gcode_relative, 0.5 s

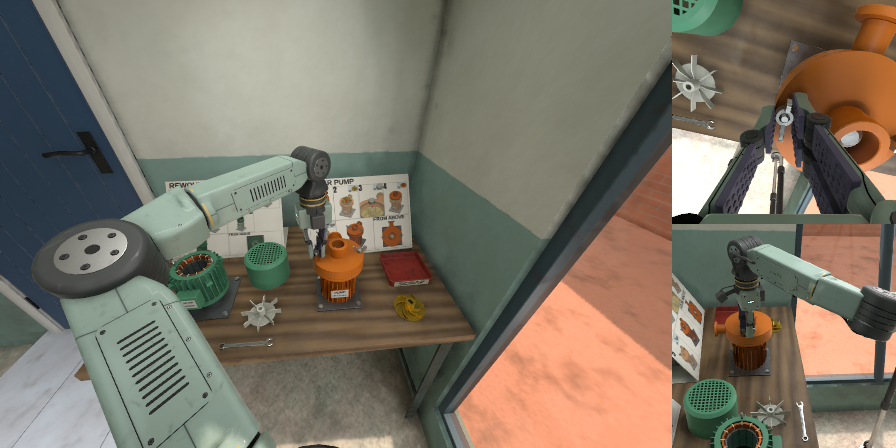R 730 -47 188, 0 0 -100, 18 -98 0, 15. Base. Camera 243 -16 599, 82 -15 -56, -18 -98 0

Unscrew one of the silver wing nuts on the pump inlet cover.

G91 G1 X-0.6 Y0.0 Z0.2 A-0.1 B-0.2 C55.8 S0.0
